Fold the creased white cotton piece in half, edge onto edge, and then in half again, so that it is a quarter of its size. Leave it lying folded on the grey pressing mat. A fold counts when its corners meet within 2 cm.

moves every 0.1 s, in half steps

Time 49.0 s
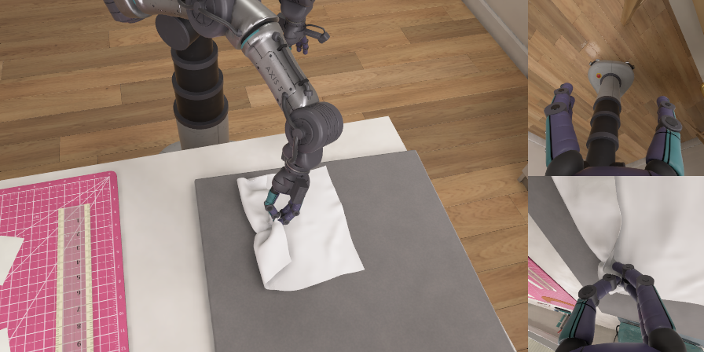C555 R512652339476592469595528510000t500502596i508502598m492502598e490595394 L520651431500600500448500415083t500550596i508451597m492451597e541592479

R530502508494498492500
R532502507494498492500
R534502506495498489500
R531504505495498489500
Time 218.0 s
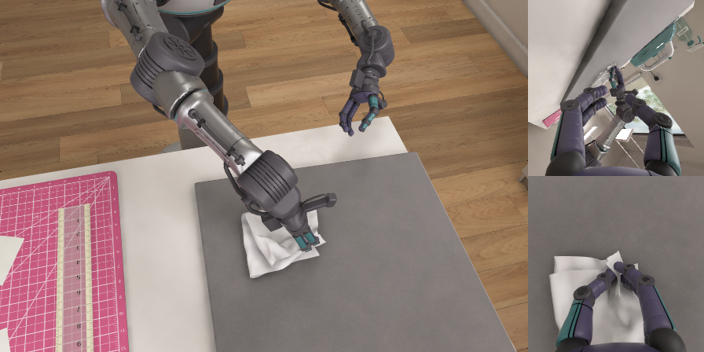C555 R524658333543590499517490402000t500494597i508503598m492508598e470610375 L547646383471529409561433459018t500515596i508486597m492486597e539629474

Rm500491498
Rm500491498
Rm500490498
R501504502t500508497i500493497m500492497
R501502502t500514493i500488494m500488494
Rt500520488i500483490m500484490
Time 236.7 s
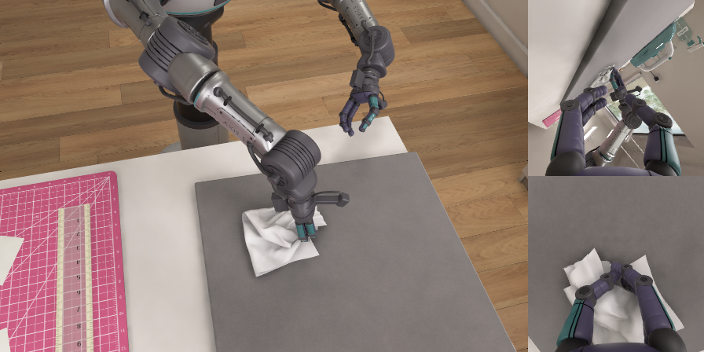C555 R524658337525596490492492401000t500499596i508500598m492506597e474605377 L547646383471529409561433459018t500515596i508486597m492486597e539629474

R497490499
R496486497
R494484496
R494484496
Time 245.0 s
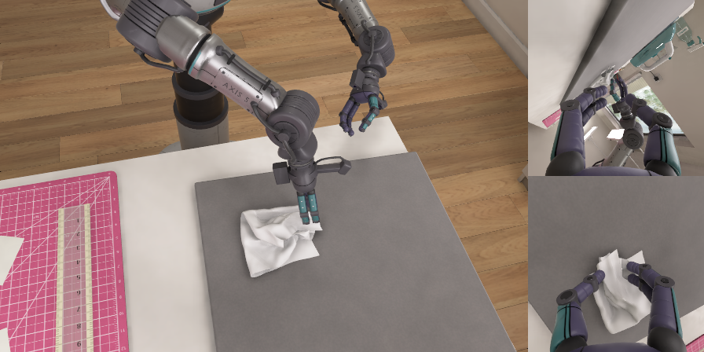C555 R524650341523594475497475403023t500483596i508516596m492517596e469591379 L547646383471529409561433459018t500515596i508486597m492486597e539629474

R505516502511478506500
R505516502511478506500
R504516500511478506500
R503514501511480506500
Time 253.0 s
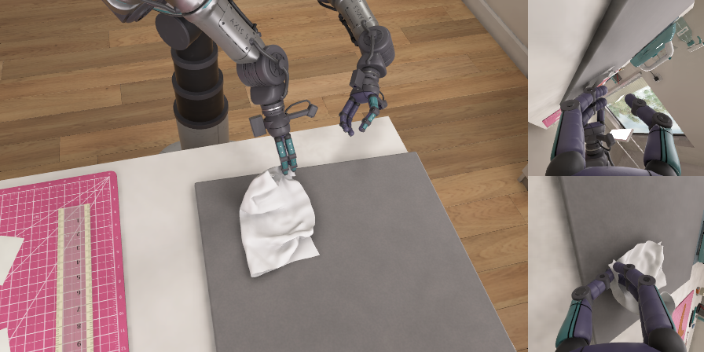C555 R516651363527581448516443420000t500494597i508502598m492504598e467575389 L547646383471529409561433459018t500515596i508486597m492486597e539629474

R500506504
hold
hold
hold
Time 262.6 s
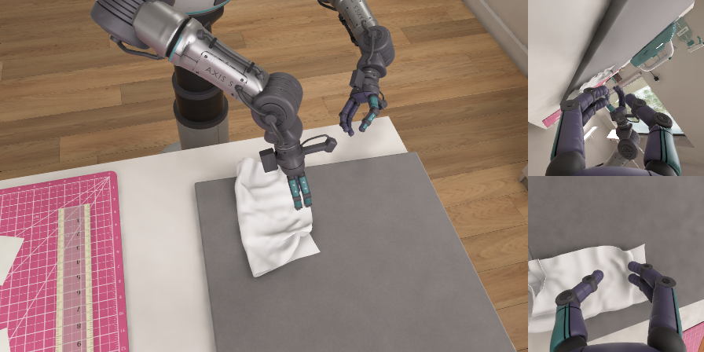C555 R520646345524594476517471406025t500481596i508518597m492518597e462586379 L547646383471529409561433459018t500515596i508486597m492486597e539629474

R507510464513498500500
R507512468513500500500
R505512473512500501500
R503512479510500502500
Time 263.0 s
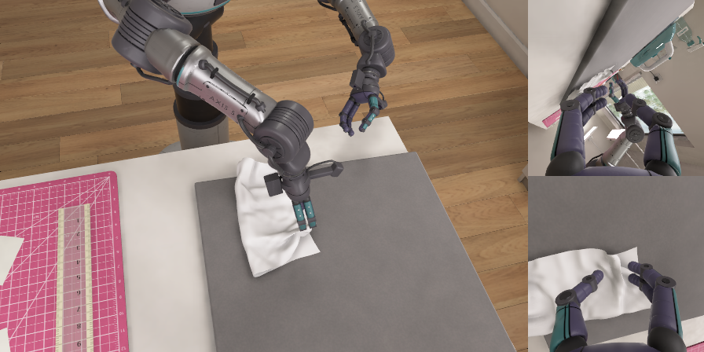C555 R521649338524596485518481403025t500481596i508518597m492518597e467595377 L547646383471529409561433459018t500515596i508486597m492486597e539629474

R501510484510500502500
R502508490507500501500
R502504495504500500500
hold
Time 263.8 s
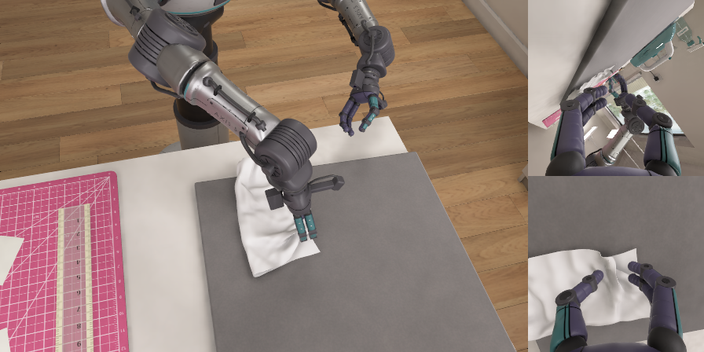C555 R521652336523597491520486403025t500481596i508518597m492518597e471601377 L547646383471529409561433459018t500515596i508486597m492486597e539629474

R497514499504496500500
R498516501504494500500
R498516501503494501500
R501514502503496501500
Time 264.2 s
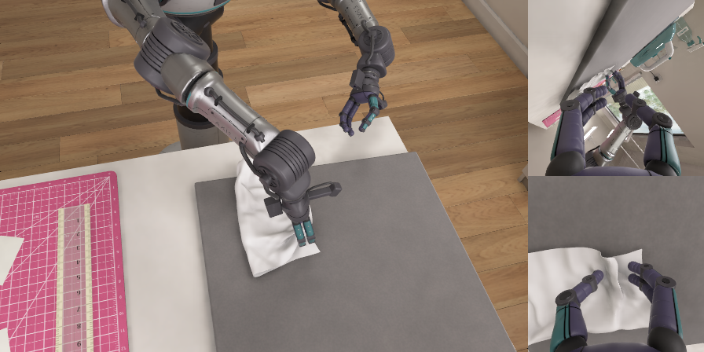C555 R521656336523597495524489403025t500481596i508518597m492518597e472605377 L547646383471529409561433459018t500515596i508486597m492486597e539629474

R501508502503496501500
R500504500503498501500
hold
hold
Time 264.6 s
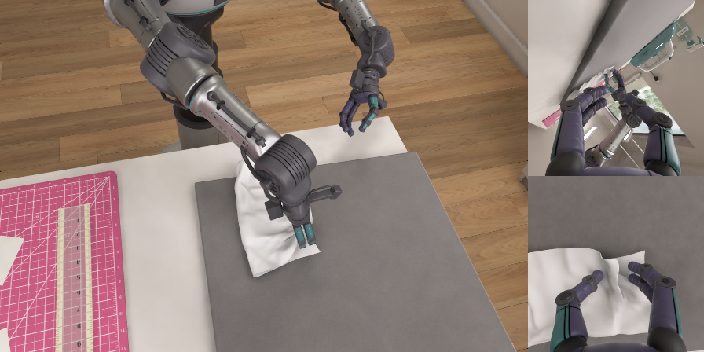C555 R521657336522597497525491404025t500481596i508518597m492518597e474607377 L547646383471529409561433459018t500515596i508486597m492486597e539629474

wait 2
Rt500502500i500499500m500498500
Rt500505500i500495500m500495500
hold
Rt500505500i500495500m500495500
Rt500505500i500495500m500495500
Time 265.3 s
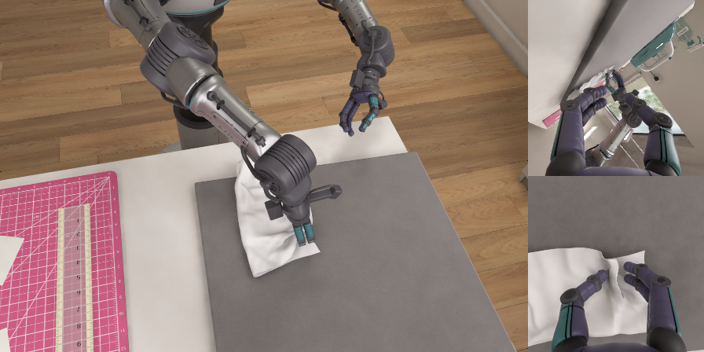C555 R521657336522597497525491404015t500487596i508513597m492512597e474607377 L547646383471529409561433459018t500515596i508486597m492486597e539629474

Rt500505500i500495500m500495500
Rt500505500i500495500m500495500
Rt500505500i500495500m500495500
Rt500505500i500495500m500495500
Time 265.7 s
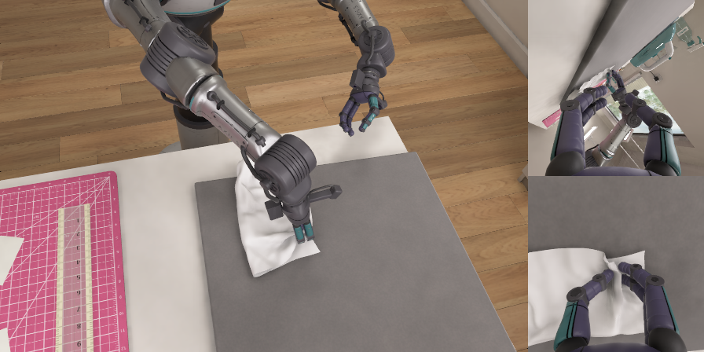C555 R521657336522597497525491404003t500493596i508507597m492507597e474607377 L547646383471529409561433459018t500515596i508486597m492486597e539629474

Rt500505500i500495500m500494500
Rt500505500i500495500m500494500
Rt500505500i500494500m500494500
Rt500506499i500494499m500493499
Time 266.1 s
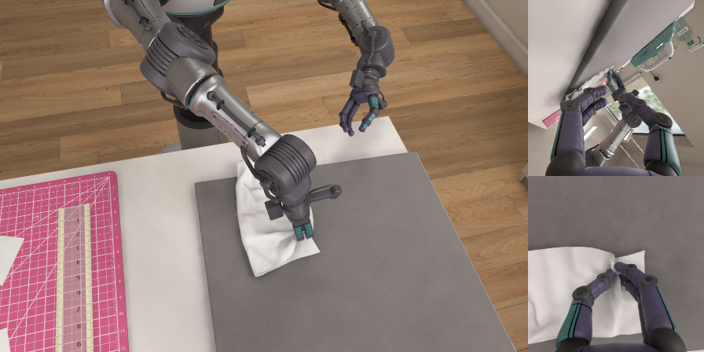C555 R521657336522597497525491404000t500495597i508504598m492503598e474607377 L547646383471529409561433459018t500515596i508486597m492486597e539629474

Rt500505499i500496499m500496499
Rt500509496i500493497m500492496
Rt500513493i500489495m500488494
R499498503497498499500t500515492i500488494m500486493
R499494503496492500500t500515492i500488494
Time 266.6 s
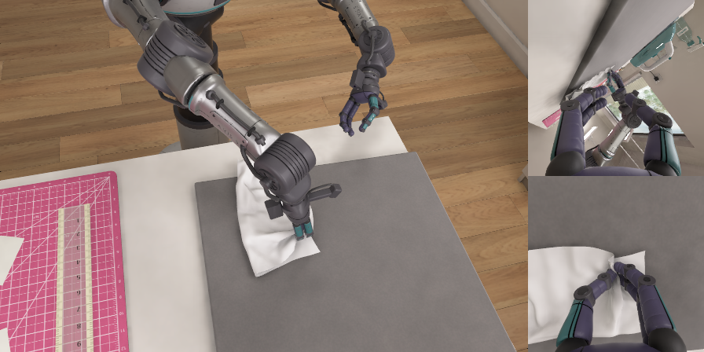C555 R521657336523597496526490404000t500496597i508503598m492503598e473606377 L547646383471529409561433459018t500515596i508486597m492486597e539629474

R498492501496488500500
R496490500495486498500
R492488502493484499500
R490486502491482500500
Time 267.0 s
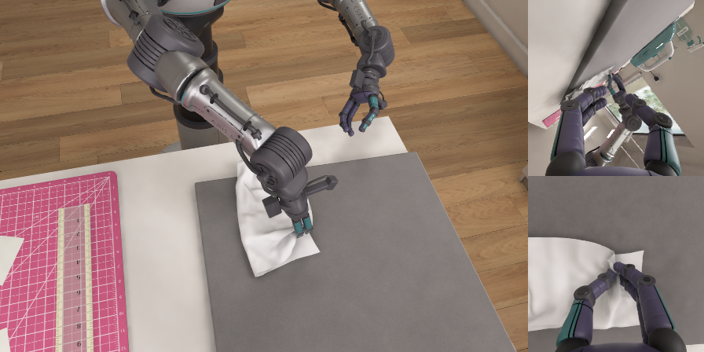C555 R520654336524597494537485408000t500496597i508503598m492503598e470603376 L547646383471529409561433459018t500515596i508486597m492486597e539629474

R490488502493480499500
R488488503493480499500
R486488504491480500500
R485488505491480500500
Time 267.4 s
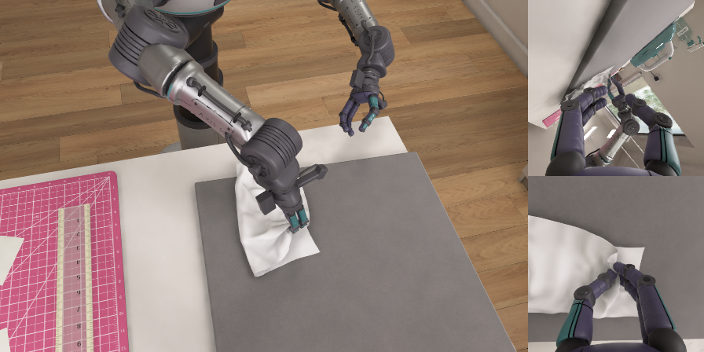C555 R517652337526596491551479416000t500496597i508503598m492503598e465599375 L547646383471529409561433459018t500515596i508486597m492486597e539629474

R485488505493482499500
R486488504493484499500
R486490504493484499500
R487494506496486500500
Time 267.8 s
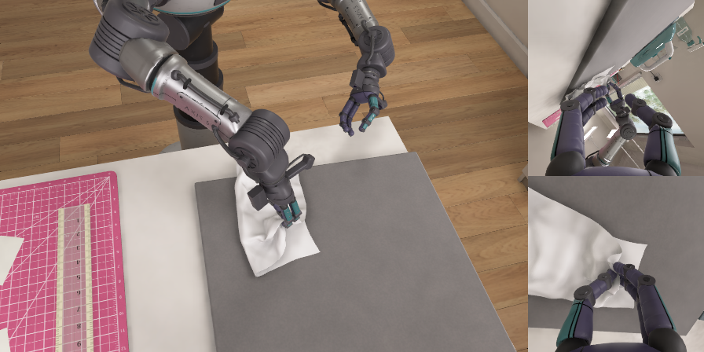C555 R514650338527596490561474425000t500496597i508502598m492503598e459596374 L547646383471529409561433459018t500515596i508486597m492486597e539629474

R491496504496492500500
hold
hold
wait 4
R498498501500498500500
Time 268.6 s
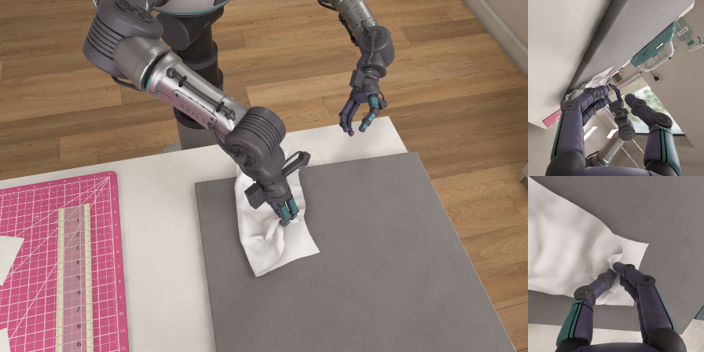C555 R513649338528595489562473426000t500496597i508502598m492503598e457595374 L547646383471529409561433459018t500515596i508486597m492486597e539629474

R494498501499494498500e487506495
R492498502496490495500
R487498501492486493500
R486498502490482493500
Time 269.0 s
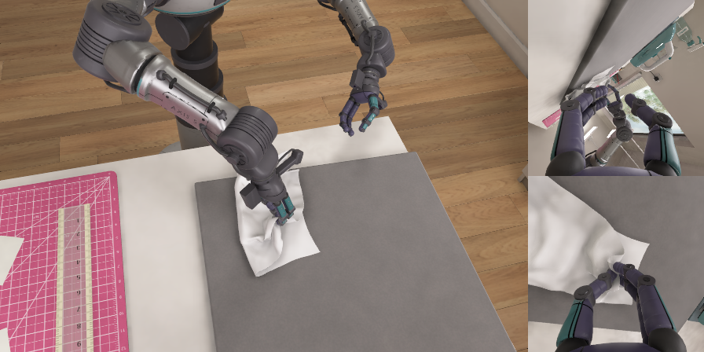C555 R512649338532594488567469432000t500496597i508502598m492503598e453595373 L547646383471529409561433459018t500515596i508486597m492486597e539629474

R486500502490480493500
R485502500491480491500
R483502501489478492500
R482504504489478492500
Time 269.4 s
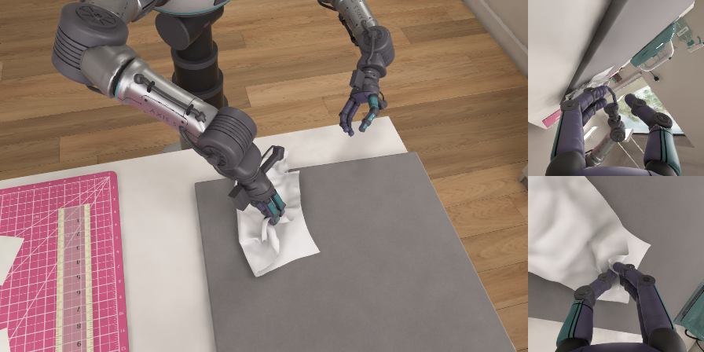C555 R508650338539591487574460446000t500496597i508502598m492503598e446596372 L547646383471529409561433459018t500515596i508486597m492486597e539629474

R482504504489478490500
R483506501489480492500
R485506500491482491500
R485506500492482493500
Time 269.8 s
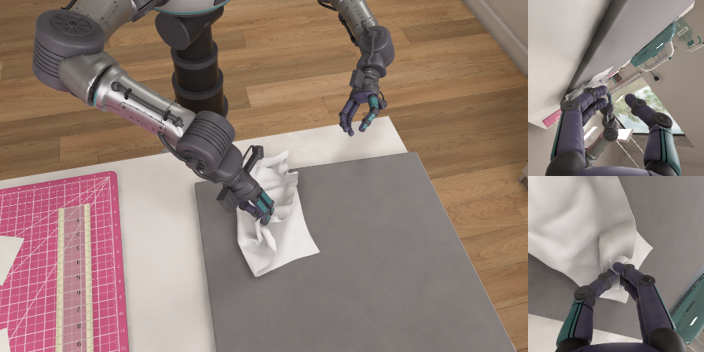C555 R505651339548587486578451462000t500496597i508502598m492503598e438599372 L547646383471529409561433459018t500515596i508486597m492486597e539629474

R487506500493484494500
R489504501493488494500
hold
R498500501
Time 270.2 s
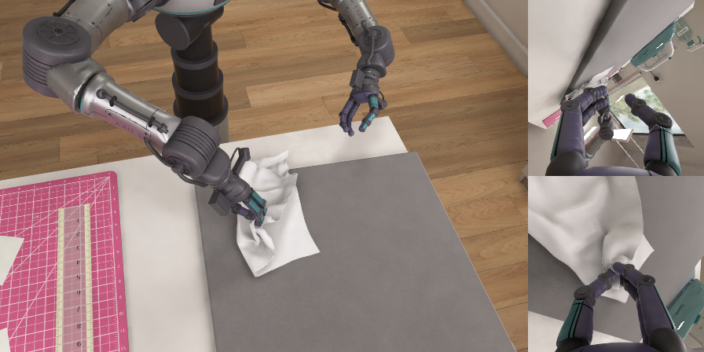C555 R503652339552584487579446471000t500496597i508502598m492503598e434602372 L547646383471529409561433459018t500515596i508486597m492486597e539629474

R500500500500498500500
hold
hold
R498500501497500495500
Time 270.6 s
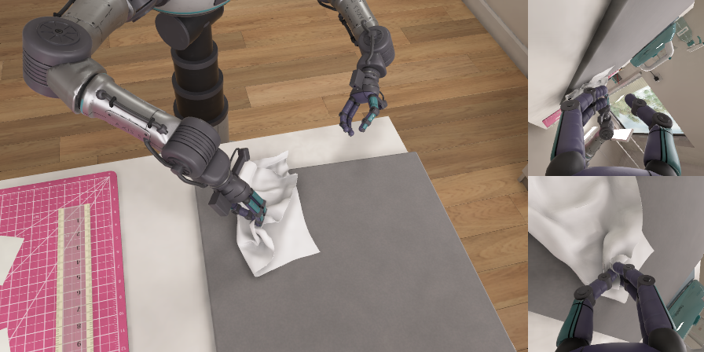C555 R503652339552584487580446472000t500496597i508502598m492503598e434602372 L547646383471529409561433459018t500515596i508486597m492486597e539629474

R496498500497498488500
R495498498495496485500
R493498499494496483500
R493498499493496481500
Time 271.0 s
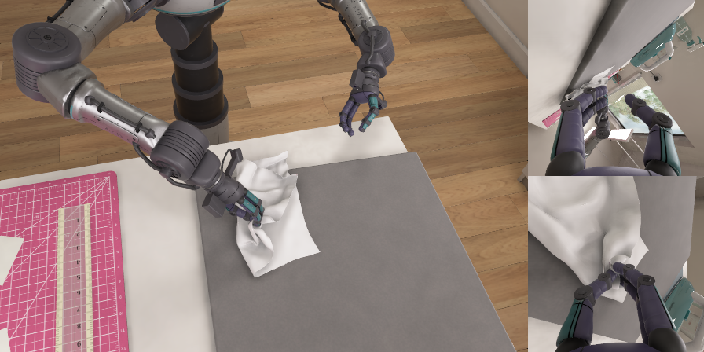C555 R502652338561578486574437476000t500496597i508502598m492503598e429605372 L547646383471529409561433459018t500515596i508486597m492486597e539629474

R493498499494496478500
R492500497493496477500
R493500499493494475500
R493500499493494475500
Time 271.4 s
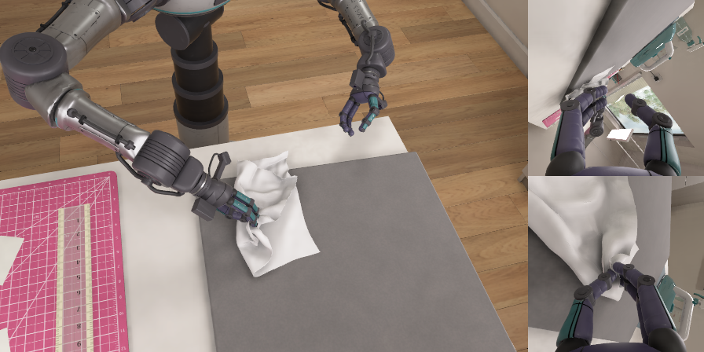C555 R501651338575565485562424482000t500496597i508502598m492503598e423611374 L547646383471529409561433459018t500515596i508486597m492486597e539629474

R492500497492494477500
R493500499492496477500
R493500499493496477500
R493500499493496479500
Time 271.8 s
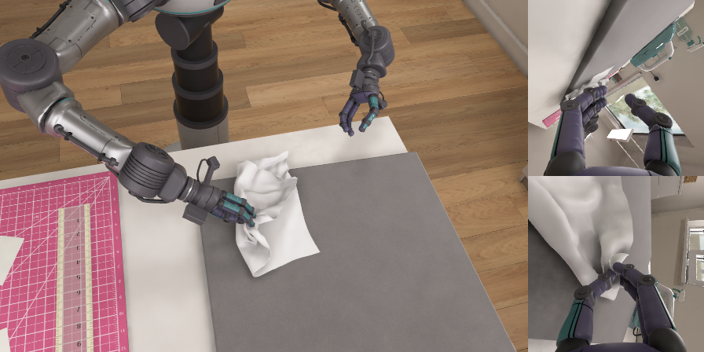C555 R499651337586549485548413488000t500496597i508502598m492503598e419615376 L547646383471529409561433459018t500515596i508486597m492486597e539629474

R495500498494496483500
R496502500495496485500
R496500497496496486500
R497500499497498493500
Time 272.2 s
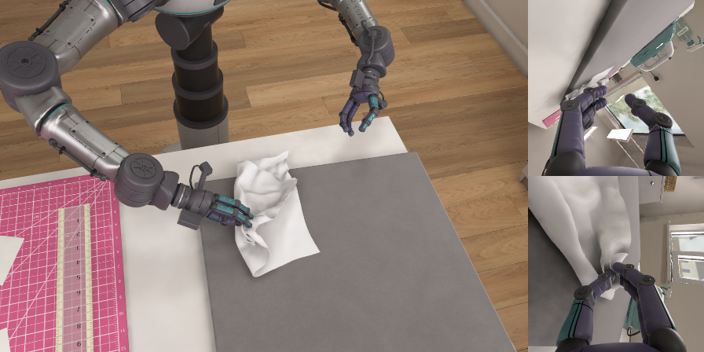C555 R498651337591538485537408493000t500496597i508502598m492503598e418616376 L547646383471529409561433459018t500515596i508486597m492486597e539629474

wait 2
R500498500
hold
Rt500514492 Lt500501500i500499500m500499500
Rt500508495i500495497m500493496 Lt500505500i500495500m500495500
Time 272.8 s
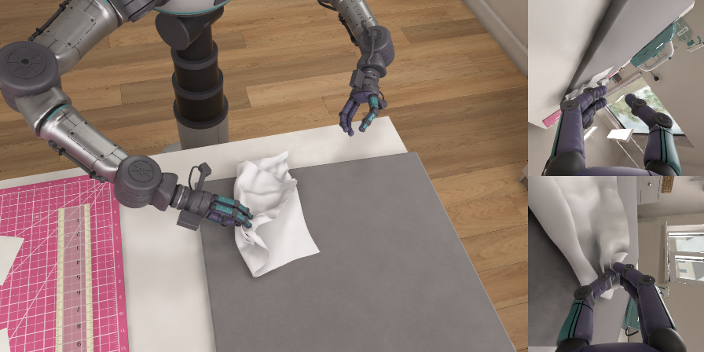C555 R498651337592537485537407494000t500496597i508502598m492503598e418616376 L547646383471529409561433459019t500516596i508485597m492485597e539629474

Rt500497498i500505499m500504498 Lt500508500i500492500m500492500
Rt500489498i500512499m500512498 Lt500511500i500489500m500489500
Rt500488499i500513499m500513499 Lt500511500i500488500m500488500
Ri500510500 Lt500512500i500488500m500488500
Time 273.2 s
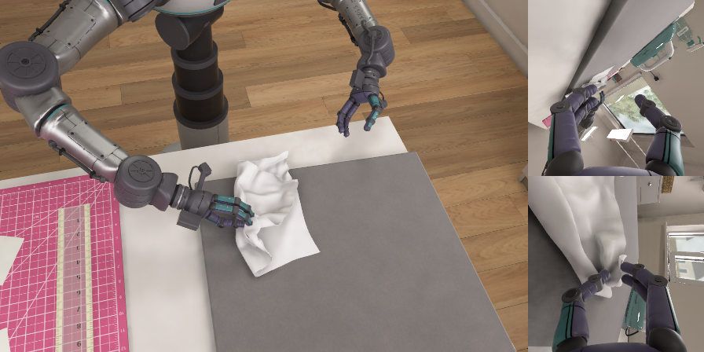C555 R498651337592537485537407494014t500486596i508512596m492512597e418616376 L547646383471529409561433459043t500527596i508473597m492473597e539629474

Rt500496500i500505500m500505500 Lt500512500i500488500m500488500
Lt500512500i500488500m500488500
Lt500511500i500488500m500488500
Lt500511499i500488499m500488499
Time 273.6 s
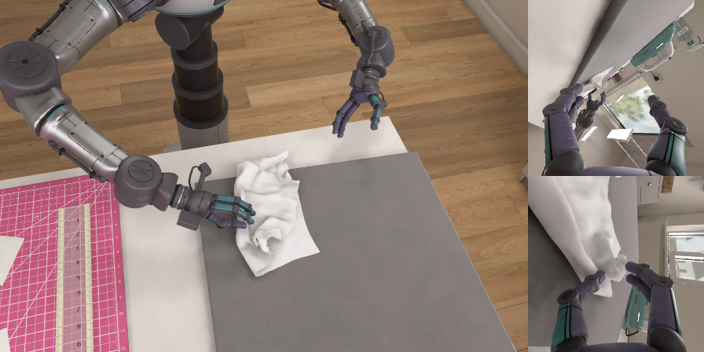C555 R498651337592537485537407494020t500484596i508515597m492515597e418616376 L547646383471529409561433459072t500542596i508459598m492459598e539629474

Lt500510499i500490499m500490499
hold
hold
hold
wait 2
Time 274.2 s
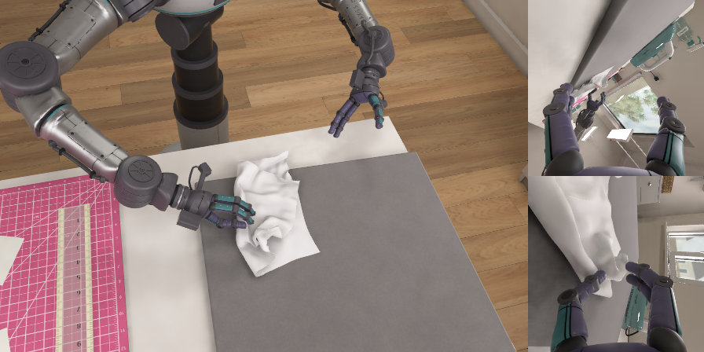C555 R498651337592537485537407494020t500484596i508515597m492515597e418616376 L547646383471529409561433459083t500550595i508451596m492451596e539629474

hold
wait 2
R496498502
R490494502
R487492501
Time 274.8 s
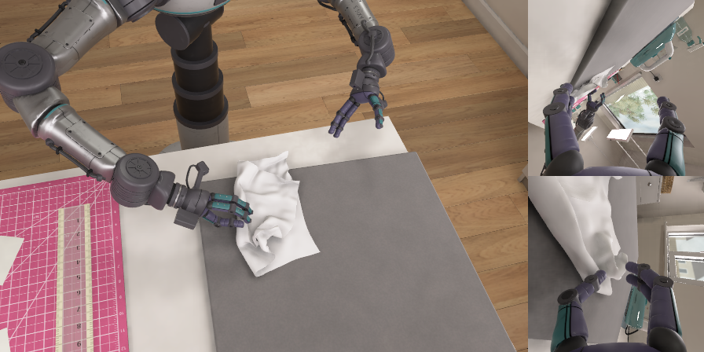C555 R497651337592537485537407494020t500484596i508515597m492515597e417617377 L547646383471529409561433459083t500550595i508451596m492451596e539629474

R487494501
R487494501
R487492501
R487492501
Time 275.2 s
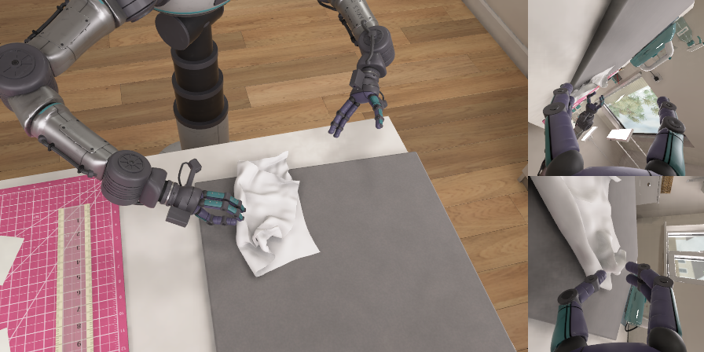C555 R494649337592537485537407494020t500484596i508515597m492515597e414619379 L547646383471529409561433459083t500550595i508451596m492451596e539629474

R490494502
hold
hold
hold
R500496500504504503500
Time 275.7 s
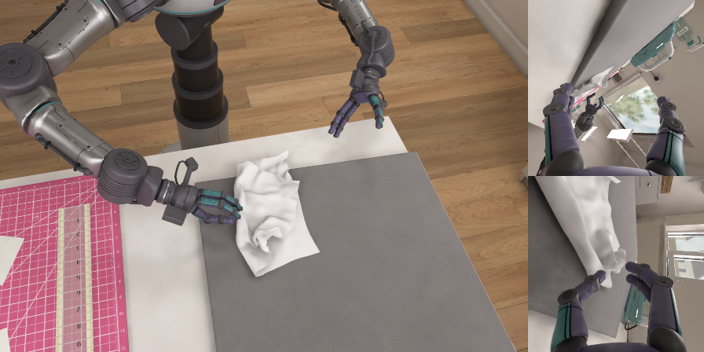C555 R493649337592537485537407494020t500484596i508515597m492515597e413619379 L547646383471529409561433459083t500550595i508451596m492451596e539629474

R501490502507510506500
R503488501509512509500
R504488500511514510500
R506488499512516512500
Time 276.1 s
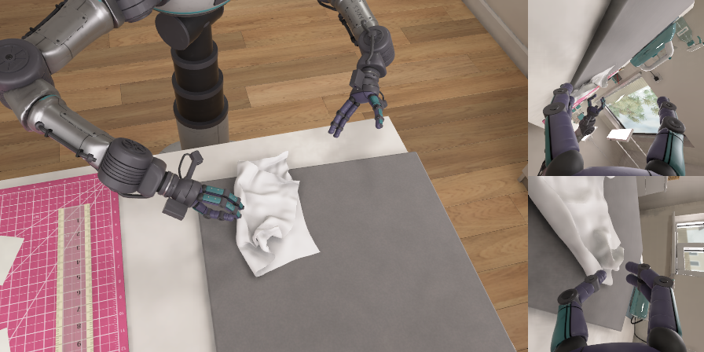C555 R494647337587544480542410484020t500484596i508515597m492515597e413617379 L547646383471529409561433459083t500550595i508451596m492451596e539629474

R506488499512516512500
R506488499512518512500
R508488498515520513500
R512488497516522515500
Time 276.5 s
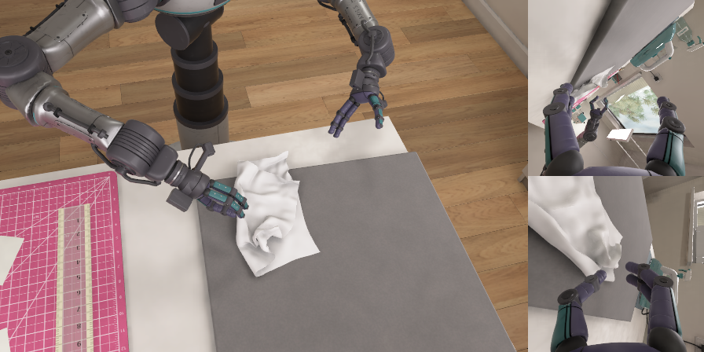C555 R495644337580555473547417470020t500484596i508515597m492515597e414615378 L547646383471529409561433459083t500550595i508451596m492451596e539629474

R514490496517522517500
R515492495516522515500
R515494495516522515500
R515494495517524517500
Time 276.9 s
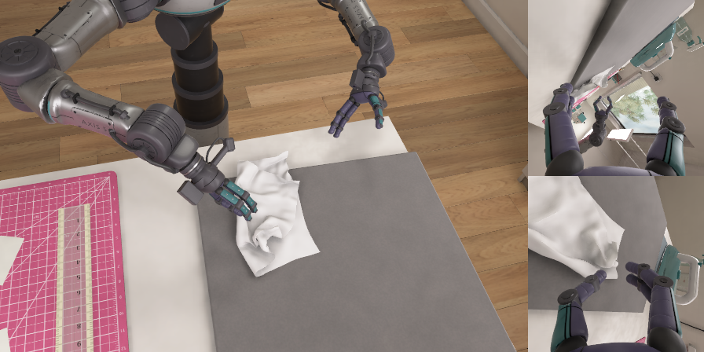C555 R498643336567567469550428452020t500484596i508515597m492515597e420613375 L547646383471529409561433459083t500550595i508451596m492451596e539629474

R518496496517524517500
R518498496517522517500
R517498494517522517500
R517498494517522517500
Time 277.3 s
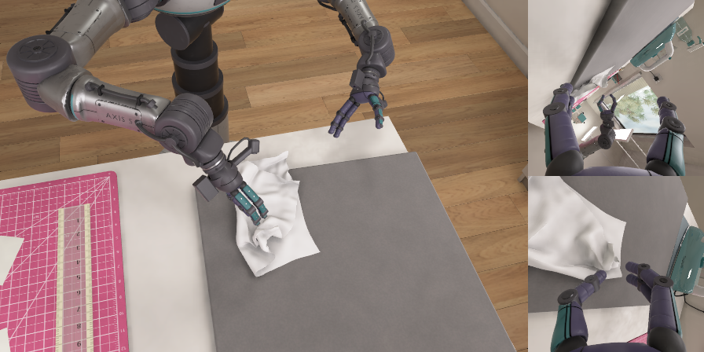C555 R502643335552579467548441435020t500484596i508515597m492515597e429609372 L547646383471529409561433459083t500550595i508451596m492451596e539629474

R517502494517522517500
R516504497516522515500
R514504498516522515500
R514506498514520516500
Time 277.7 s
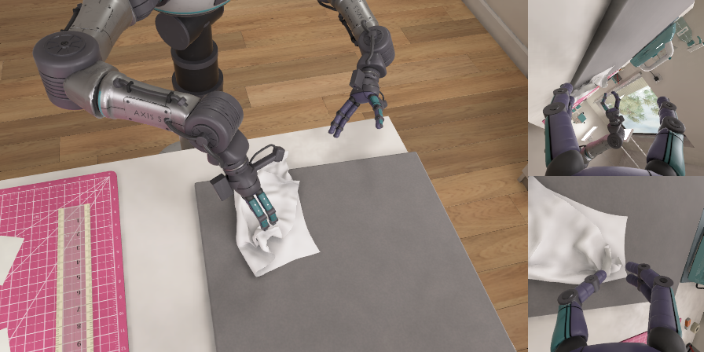C555 R505644334536588470542456420020t500484596i508515597m492515597e440606370 L547646383471529409561433459083t500550595i508451596m492451596e539629474

R512508497514518516500
R510508498513518514500
R508508498512518512500e538500502
R504508500511516510500e533508500
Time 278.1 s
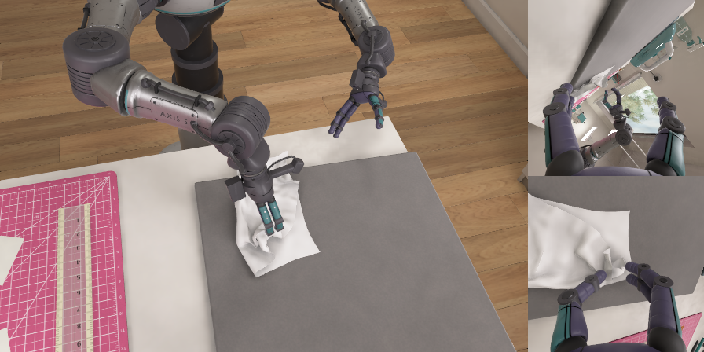C555 R507646333522594476534469411020t500484596i508515597m492515597e449604370 L547646383471529409561433459083t500550595i508451596m492451596e540629474

R503506501511514510500e529504502
R502506499509512509500
R502508499506510508500
R502510499504506505500
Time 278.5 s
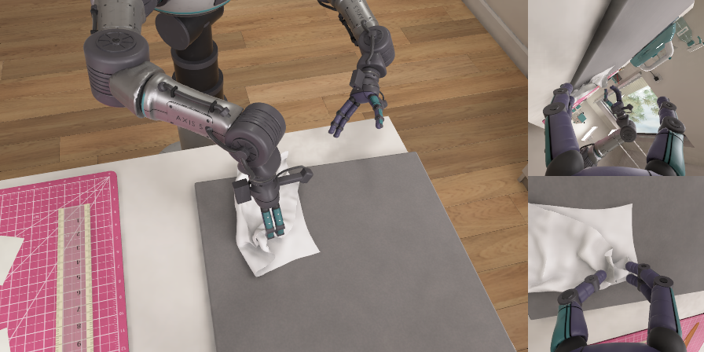C555 R508647333513597481527477406020t500484596i508515597m492515597e455605371 L547646383471529409561433459083t500550595i508451596m492451596e539629474

R500510500
R500514500
R500516500
R500516500
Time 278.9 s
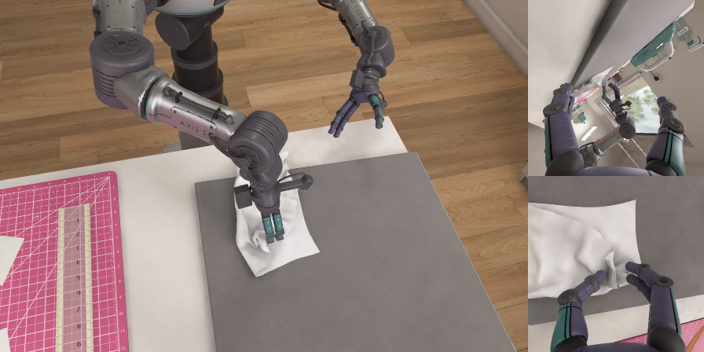C555 R508651333513597481526479406020t500484596i508515597m492515597e456606371 L547646383471529409561433459083t500550595i508451596m492451596e539629474

R498514501
hold
hold
hold
R500500500t500505499i500496499m500496499
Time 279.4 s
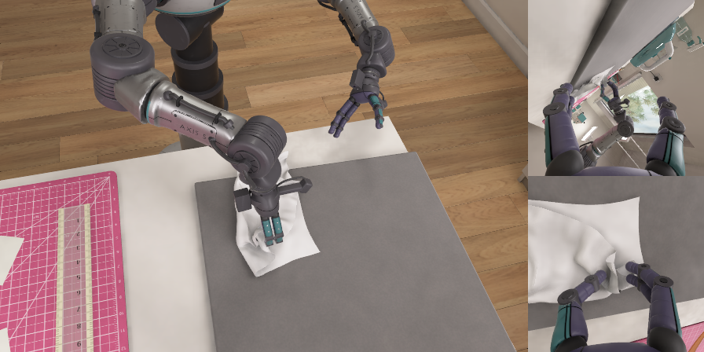C555 R508652333513597481526478406020t500484596i508515597m492515597e456607371 L547646383471529409561433459083t500550595i508451596m492451596e539629474

Rt500500501i500499500m500499500
R501502502t500503500i500496500m500496500
R501502502t500503501i500497501m500497501
Rt500505500i500496500m500496500
